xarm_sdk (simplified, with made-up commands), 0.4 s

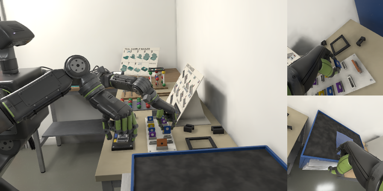R 492 -400 241, 0 1 -100, 93 -36 0, 36, tips 15 12 124, 15 81 125, 7 44 74, -10 40 66, -21 39 60. L 665 -9 83, 0 0 -100, -100 1 0, 13, tips 15 -26 124, 15 -66 125, 7 -43 70, -10 -40 62, -21 -39 56. Base. Camera 557 -1056 558, 1 96 -29, 100 -3 -6
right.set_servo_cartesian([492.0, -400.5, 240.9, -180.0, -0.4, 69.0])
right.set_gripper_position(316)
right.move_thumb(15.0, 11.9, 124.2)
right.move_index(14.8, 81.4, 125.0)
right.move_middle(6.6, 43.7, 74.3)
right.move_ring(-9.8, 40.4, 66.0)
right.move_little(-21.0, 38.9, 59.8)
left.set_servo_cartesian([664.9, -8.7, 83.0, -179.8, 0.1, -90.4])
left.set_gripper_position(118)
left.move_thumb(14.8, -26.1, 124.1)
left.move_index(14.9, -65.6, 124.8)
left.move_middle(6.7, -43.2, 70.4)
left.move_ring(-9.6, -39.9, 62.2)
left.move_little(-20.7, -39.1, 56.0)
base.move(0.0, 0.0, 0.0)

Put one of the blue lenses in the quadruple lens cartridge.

right.set_servo_cartesian([491.6, -399.9, 241.3, -180.0, -0.4, 69.0])
right.set_gripper_position(317)
right.move_thumb(14.5, 12.2, 124.2)
right.move_index(14.8, 81.2, 124.9)
right.move_middle(6.7, 43.8, 73.6)
right.move_ring(-9.9, 40.6, 65.9)
right.move_little(-20.6, 38.8, 59.9)
left.set_servo_cartesian([591.7, 21.2, 108.3, -180.0, 0.2, -90.4])
left.set_gripper_position(0)
left.move_thumb(16.8, -42.1, 120.1)
left.move_index(17.1, -50.5, 120.3)
left.move_middle(6.7, -43.2, 65.9)
left.move_ring(-9.5, -39.9, 58.7)
left.move_little(-20.8, -39.6, 53.0)
